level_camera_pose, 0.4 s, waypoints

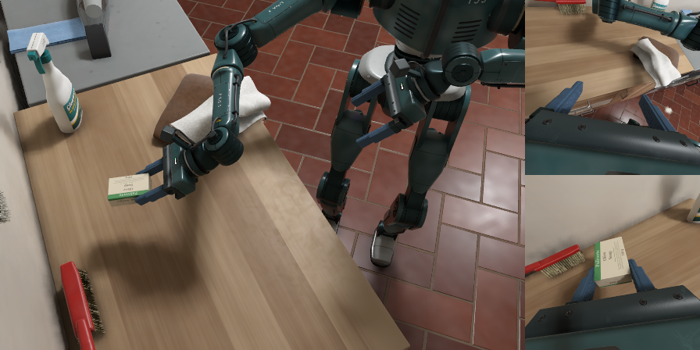R -240 812 570, -85 50 -13, -15 1 99, 55. L 210 675 643, -71 71 2, 2 0 100, 101. Camera 940, 2 80 60, 100 -2 0
R440703393415550487485501599055 L552669411429571502502500600101

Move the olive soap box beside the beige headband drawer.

R437717404414551497497501600049
